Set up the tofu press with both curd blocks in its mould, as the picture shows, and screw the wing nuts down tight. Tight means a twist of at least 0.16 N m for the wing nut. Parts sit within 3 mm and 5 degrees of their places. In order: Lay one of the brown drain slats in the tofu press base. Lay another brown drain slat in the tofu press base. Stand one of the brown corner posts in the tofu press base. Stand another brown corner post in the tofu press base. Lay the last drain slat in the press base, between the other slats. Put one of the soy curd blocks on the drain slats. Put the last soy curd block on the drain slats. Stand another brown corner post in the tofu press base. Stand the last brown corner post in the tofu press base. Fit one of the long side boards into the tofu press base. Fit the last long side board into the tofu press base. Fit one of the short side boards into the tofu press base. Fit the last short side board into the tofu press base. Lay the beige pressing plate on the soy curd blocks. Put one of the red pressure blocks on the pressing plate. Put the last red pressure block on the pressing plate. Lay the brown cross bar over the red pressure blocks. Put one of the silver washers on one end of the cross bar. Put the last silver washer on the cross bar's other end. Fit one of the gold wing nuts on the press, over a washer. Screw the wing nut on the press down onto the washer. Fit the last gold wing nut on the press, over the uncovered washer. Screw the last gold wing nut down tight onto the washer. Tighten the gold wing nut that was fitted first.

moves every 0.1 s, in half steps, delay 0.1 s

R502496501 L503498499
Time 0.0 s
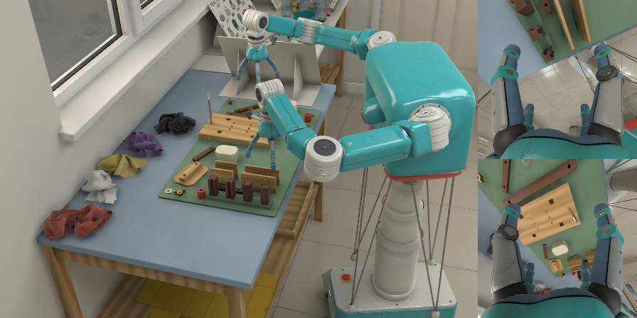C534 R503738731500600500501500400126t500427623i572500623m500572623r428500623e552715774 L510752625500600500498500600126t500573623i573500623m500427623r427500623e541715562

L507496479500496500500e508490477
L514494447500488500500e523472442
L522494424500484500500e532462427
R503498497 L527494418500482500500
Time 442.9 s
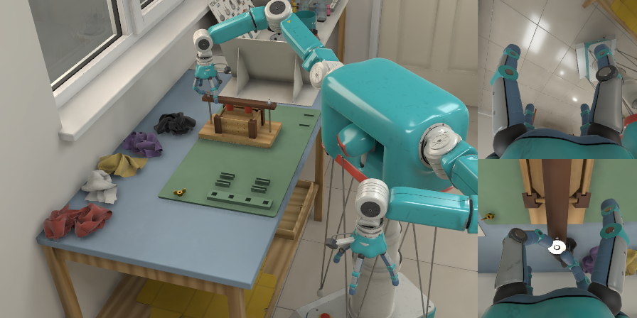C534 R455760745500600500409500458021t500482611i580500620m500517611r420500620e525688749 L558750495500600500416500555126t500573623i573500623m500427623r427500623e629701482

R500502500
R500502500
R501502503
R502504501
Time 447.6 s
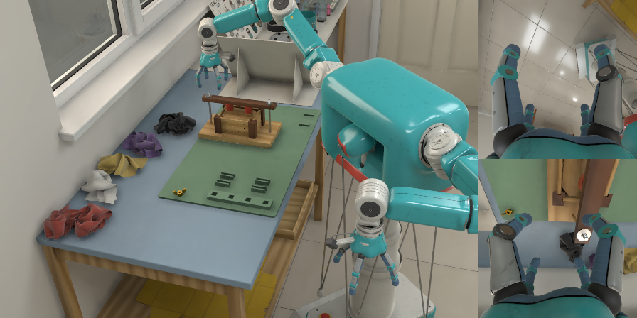C534 R460755761500600500412500452091t500445624i552500624m500550623r450500623e529682748 L558750495500600500416500555126t500573623i573500623m500427623r427500623e629701482

R524520569500484500500t500507500i489500500m500488500r512500500
R521532568500484500500t500508500i489500500m500488500r512500500
R519542563501484498500t500508500i488500500m500488500r512500500
R520546559503484499500t500508500i488500500m500488500r512500500
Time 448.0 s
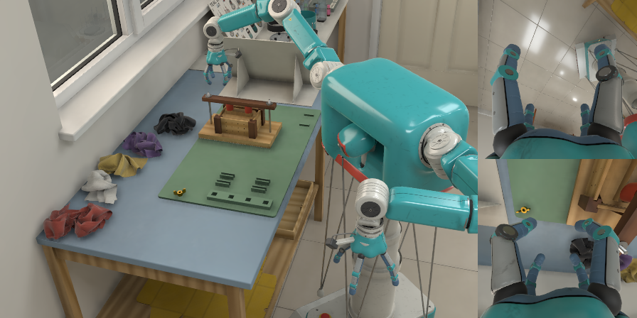C534 R465762775500600500419500442069t500454624i540500624m500537623r463500623e528685749 L558750495500600500416500555126t500573623i573500623m500427623r427500623e629701482

R521546557502484501500t500510500i487500500m500487500r513500500
R521546557500484500500t500512500i487500500m500494500r508500500
R523546558500484500500t500513499i494500499m500494499r506500499
R523546558502486501500t500513499i494500499m500496499r504500499
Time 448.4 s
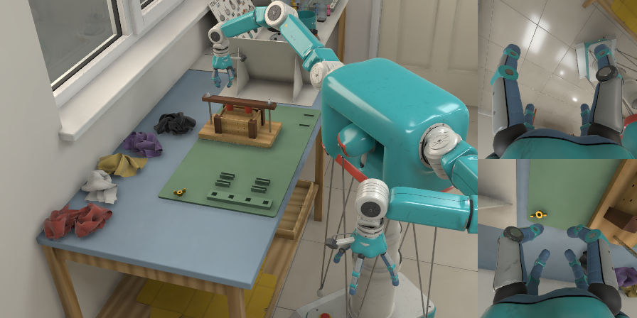C534 R470773788500600500427500432045t500468624i526500624m500526623r474500623e526692751 L558750495500600500416500555126t500573623i573500623m500427623r427500623e629701482

R523546553502490501500t500503499i494500498m500493498r506500498
R518548538t500504498i489500497m500489497r511500497
R510548522t500501500i499500500m500501500r499500500
R503538508500500500500t500505499i498500499m500498499r502500499
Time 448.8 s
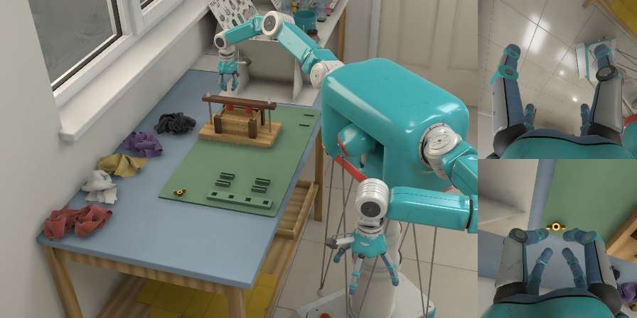C534 R473784796500600501430500429030t500474622i519500621m500518621r482500621e523701752 L558750495500600500416500555126t500573623i573500623m500427623r427500623e629701482

R501528503t500500501i504500502m500504502r496500502
R502520501i500500501m500499500r501500500
R502516501t500502499i495500498m500495498r506500498
R501512503t500501500i499500500m500499500r501500500
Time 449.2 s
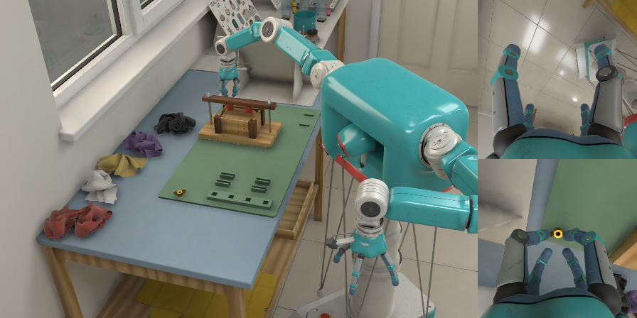C534 R473789797500600501430501429030t500475623i520500622m500519622r481500622e522705752 L558750495500600500416500555126t500573623i573500623m500427623r427500623e629701482

R499510502t500504499i496500498m500496499r504500499
R499506502t500501501i505500502m500505502r495500502
R500504500t500500501
R500504500
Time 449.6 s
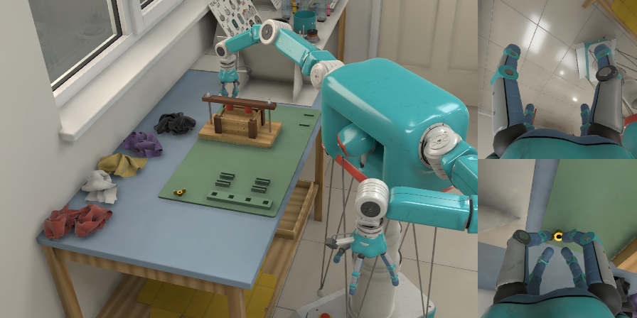C534 R473792797500600501430501429029t500478623i520500623m500520622r480500622e521707752 L558750495500600500416500555126t500573623i573500623m500427623r427500623e629701482

R500504500
Ri501500500
hold
R502496501
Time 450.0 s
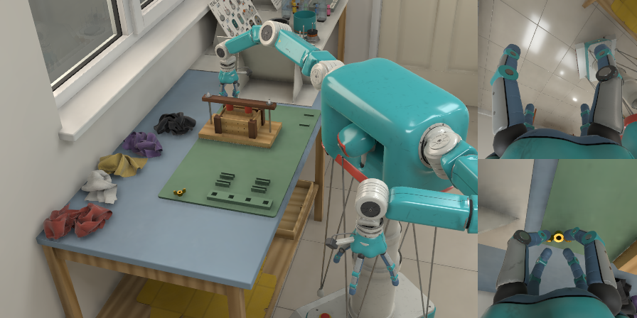C534 R473793797500600501430501429032t500477623i523500623m500522623r478500623e521708752 L558750495500600500416500555126t500573623i573500623m500427623r427500623e629701482

hold
hold
hold
R500500500
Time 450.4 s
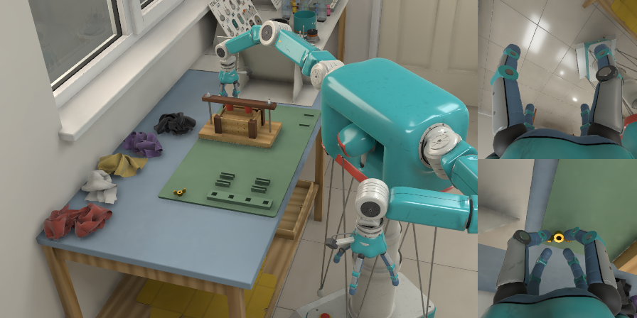C534 R473793797500600501430501429032t500477623i523500623m500522623r478500623e521708753 L558750495500600500416500555126t500573623i573500623m500427623r427500623e629701482

R500502500
R499502497
R499500497
R501502498
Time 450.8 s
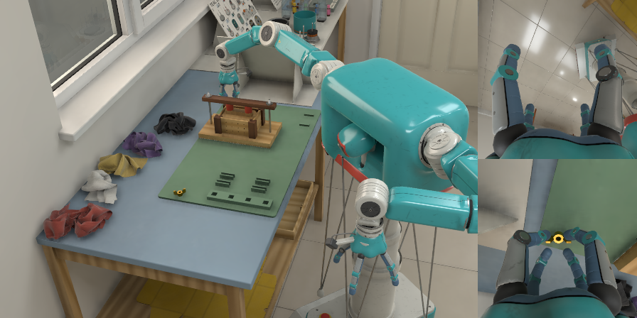C534 R473794797500600501430501429032t500477623i523500623m500522623r478500623e521708752 L558750495500600500416500555126t500573623i573500623m500427623r427500623e629701482

R503504499
R503504499
R502504501
R502506501
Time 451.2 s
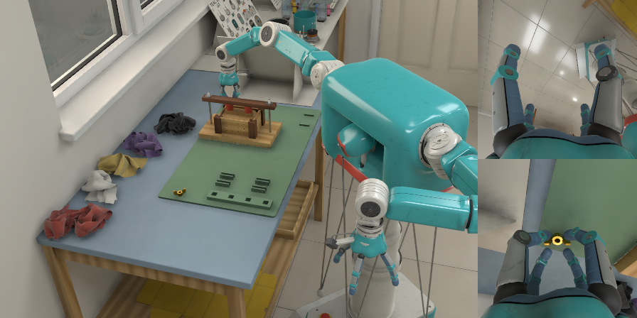C534 R473795796500600501430501429032t500477623i523500623m500522623r478500623e521709753 L558750495500600500416500555126t500573623i573500623m500427623r427500623e629701482

R500506500
R499506502
R499504502
R500504500
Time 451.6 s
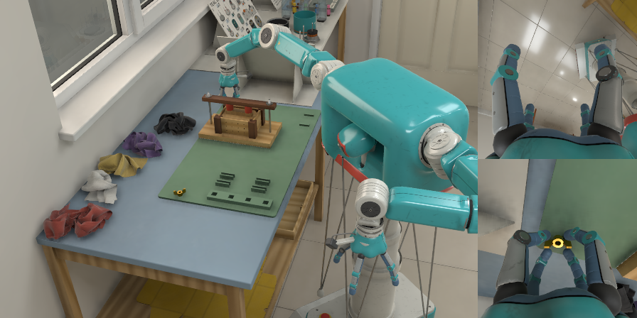C534 R473797797500600501430501429032t500477623i523500623m500522623r478500623e520711753 L558750495500600500416500555126t500573623i573500623m500427623r427500623e629701482

hold
hold
hold
hold
R500498500t500501499i498500499m500498499r502500499
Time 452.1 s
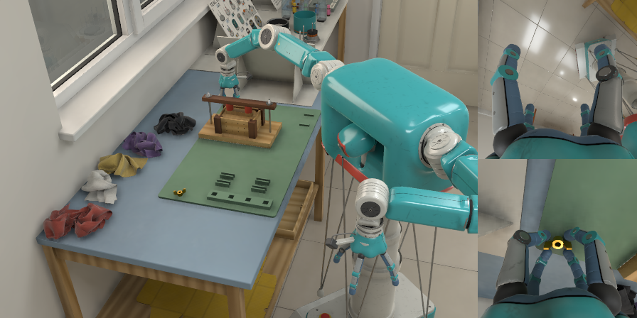C534 R473798796500600501430501429032t500477623i523500623m500522623r478500623e520711753 L558750495500600500416500555126t500573623i573500623m500427623r427500623e629701482

Rt500505498i493500497m500493497r507500497
R500500500t500501500i499500500m500499500r501500500
R500500500t500503500i495500499m500496499r504500499
R500500500t500503499i495500498m500495498r505500498
Rt500501501i499500501m500500501r500500501
